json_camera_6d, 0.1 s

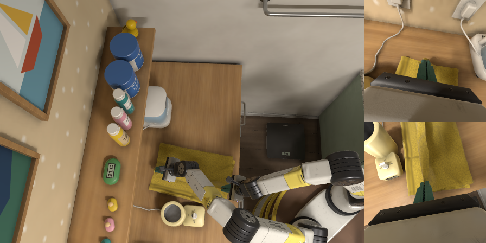R 204 326 1514, -36 22 90, 20 -93 31, 2. L -121 243 1575, -56 14 81, 20 -93 30, 2. Camera 2526, -8 -32 -94
{"right": {"position": [0.204, 0.326, 1.514], "rotation": [-0.910, -0.290, -0.296, 0.198, -0.931, 0.306], "gripper": 0.002}, "left": {"position": [-0.121, 0.243, 1.575], "rotation": [-0.802, -0.335, -0.495, 0.203, -0.931, 0.303], "gripper": 0.002}}

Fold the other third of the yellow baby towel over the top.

{"right": {"position": [0.204, 0.341, 1.527], "rotation": [-0.906, -0.294, -0.306, 0.198, -0.931, 0.308], "gripper": 0.000}, "left": {"position": [-0.123, 0.259, 1.585], "rotation": [-0.803, -0.333, -0.494, 0.202, -0.932, 0.301], "gripper": 0.000}}
